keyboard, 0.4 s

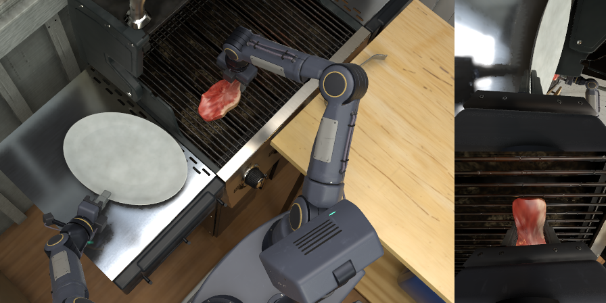R 97 1598 795, 0 100 0, 79 0 -62, 49. L -255 1578 436, 33 54 77, 21 -84 50, 3. Camera 1605, 4 94 34, 100 -5 0

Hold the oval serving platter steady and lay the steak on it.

R> a7 r61 s14 x4 L> x3
